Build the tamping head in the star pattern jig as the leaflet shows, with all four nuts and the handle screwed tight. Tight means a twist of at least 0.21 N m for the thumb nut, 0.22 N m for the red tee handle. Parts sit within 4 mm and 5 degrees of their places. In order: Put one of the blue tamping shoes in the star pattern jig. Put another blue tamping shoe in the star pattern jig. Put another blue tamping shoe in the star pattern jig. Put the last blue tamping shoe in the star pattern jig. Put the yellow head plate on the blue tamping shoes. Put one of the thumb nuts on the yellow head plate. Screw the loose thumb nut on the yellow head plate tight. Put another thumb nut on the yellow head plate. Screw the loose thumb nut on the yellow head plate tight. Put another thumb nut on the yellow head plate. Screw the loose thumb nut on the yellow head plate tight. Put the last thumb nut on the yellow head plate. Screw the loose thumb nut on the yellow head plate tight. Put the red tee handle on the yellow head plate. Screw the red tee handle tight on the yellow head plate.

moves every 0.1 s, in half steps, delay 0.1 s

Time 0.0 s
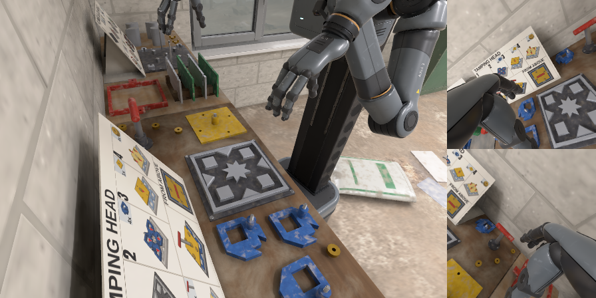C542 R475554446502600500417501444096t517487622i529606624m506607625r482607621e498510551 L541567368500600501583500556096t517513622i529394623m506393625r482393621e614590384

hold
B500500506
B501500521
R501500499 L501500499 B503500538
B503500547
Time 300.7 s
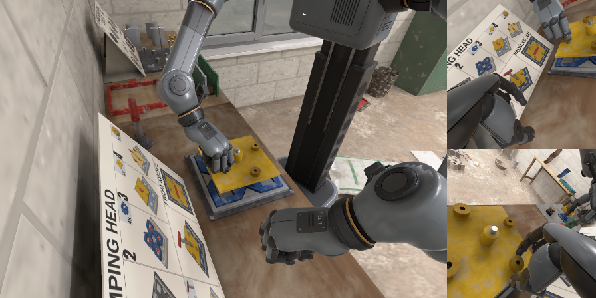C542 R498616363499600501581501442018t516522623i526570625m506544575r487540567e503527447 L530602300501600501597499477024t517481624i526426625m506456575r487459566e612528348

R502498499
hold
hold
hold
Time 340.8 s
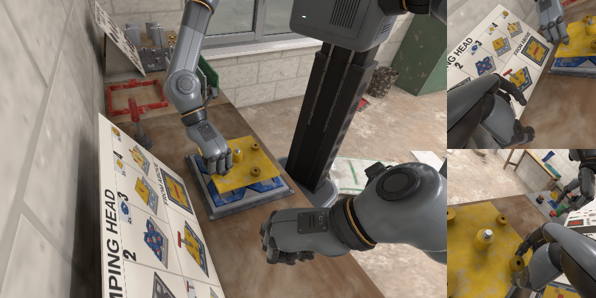C542 R498617363500600502559502419011t516527623i525566625m506544575r487540566e497522452 L531602300501600501597499477024t517481624i526426625m506456575r487459566e613529348

R504496502499600498500t503511497i499489497m500500497r500500497
R504496502500602500500t504513497i499488496m500500497r500500497
R503496500498600501500t505516496i499487496m500500497e535454467
R503496500498600501500t506518495i499486495m500500497r500500497e524486476
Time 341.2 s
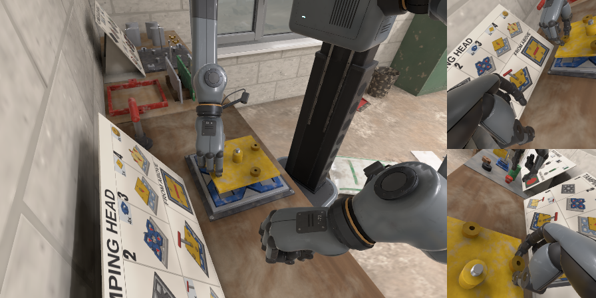C542 R499617363502600501497501400010t514527623i525564624m506544571r487540563e496509454 L530602300501600501597499477024t517481624i526426625m506456575r487459566e613529348

R504496502501602502500m500500497r500500497e515518480
R504498502503602500500t508519495m500500497 L502500499
R506498501501602502500m500500497r500501497 L502500499
R508498497502602503500m500500497
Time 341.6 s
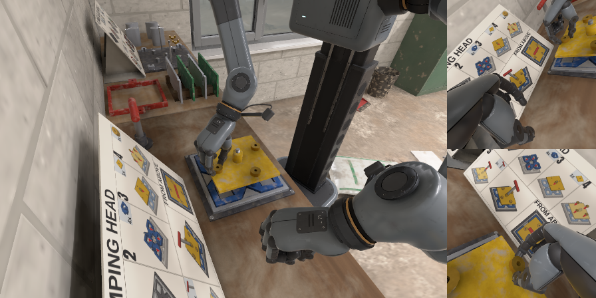C542 R499617363503600499428502430009t513527623i525563624m506544567r487540559e501511449 L531602300501600501597499477024t517481624i526426625m506456575r487459566e613529348

R508498497501602502500e550562457 Le500498500
R505498496501600502500m500501498r500501499
R503498495501596502500 L497500500
R505498496500576500500
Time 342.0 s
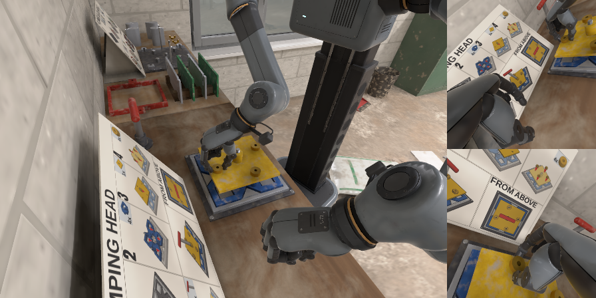C542 R500617363501600499400502509009t514528623i525563624m506544564r487542557e511523440 L531602300501600501597499477024t517481624i526426625m506456575r487459566e613529348

R502498496500538500500
hold
Rt508516495i499484494r500501500
hold
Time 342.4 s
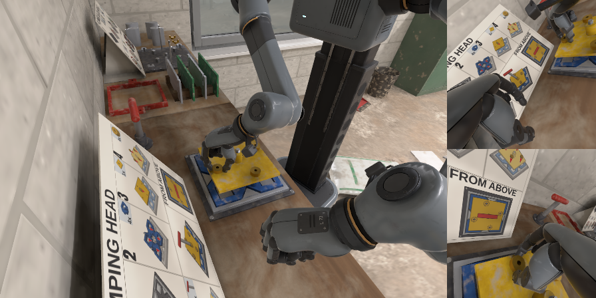C542 R500617363501600499409501542009t514529623i525564624m506545563r486542556e520531436 L531602300501600501597499477024t517481624i526426625m506456575r487459566e613529348

R500500500500500500500 L500502500
hold
hold
hold
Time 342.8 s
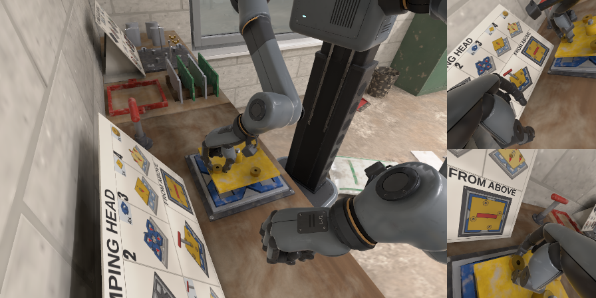C542 R501617363501600499410501543009t516528623i525564624m506545563r486543556e520531436 L531602300501600501597499477024t517481624i526426625m506456575r487459566e613529348

R500500500
hold
hold
hold
R500500500
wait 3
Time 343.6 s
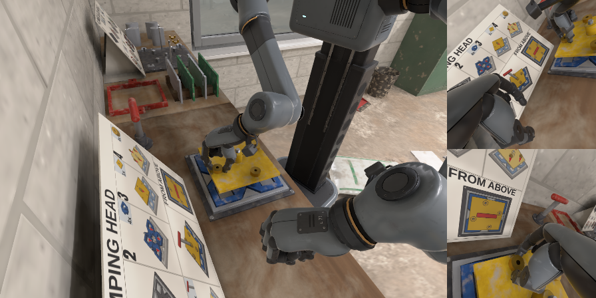C542 R501617363501600499409501542010t517528623i525564624m506545563r486543556e519530436 L531602300501600501597499477024t517481624i526426625m506456575r487459566e613529348

R499498496500494500500t504515496i499487496
R499498493498482501500t502506499i500494499
R497498492498452501500t500499500i500500499
R495498494500420500500i500501500
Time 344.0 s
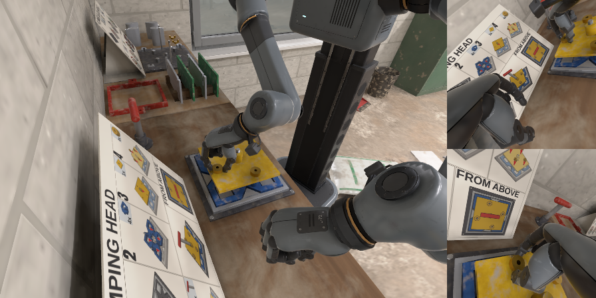C542 R501617363500600499405501532010t516528623i525565625m506545563r486543556e518529437 L531602300501600501597499477024t517481624i526426625m506456575r487459566e613529348

R495498497499406498500t501498500i500501500e433440541
R496500501499402498500t501499500i500502500
R497500502500404500500t500499500
R497500502500404500500e452466548
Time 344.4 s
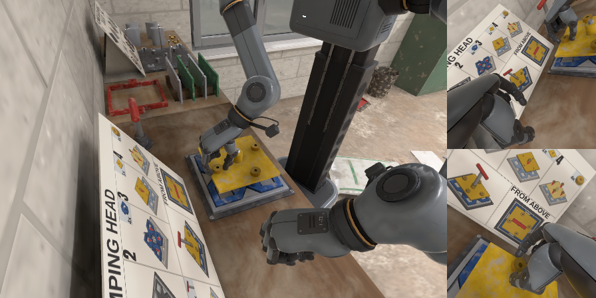C542 R500617362501600500407501462015t517524624i525567624m506545563r486543556e504518445 L531602300501600501597500477024t517481624i526426625m506456575r487459566e613529348

R497500500500404497500t499499499
R499500498500404497500e467482539
R499502498499404498500
R499500498499402498500
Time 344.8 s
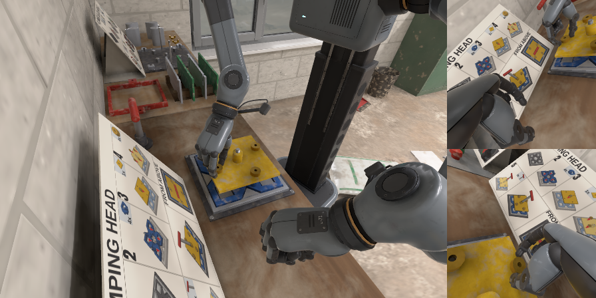C542 R500617363501600501456501410017t516523623i525568624m506545563r486543556e496513454 L531602300501600501597499477024t517481624i526426625m506456575r487459566e613529348

R499500498500404497500m500499503r500499502
R498498497499404498500t500499501i500501501m500499507r500499505
R501498494499404498500i500502501m500499508r500499505e522524470
R502498496499404498500m500499507r500499505e517554474
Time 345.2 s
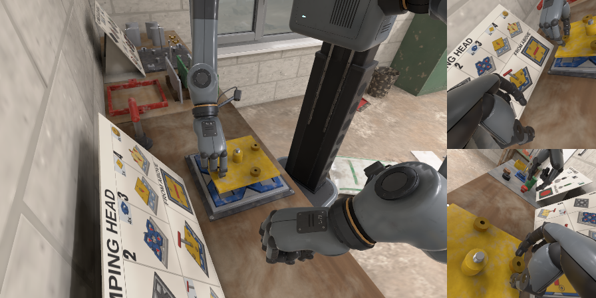C542 R499617363500600501519501402017t516523623i525568624m506544566r487542558e496511454 L531602300501600501597499477024t517481624i526426625m506456575r487459566e613529348

R500502500502418499500t501500500i500501500m500500505r500499505e518574478
R498504501502432499500r500499504
R500502500502440499500r500499503
R503498498500462500500m500500501
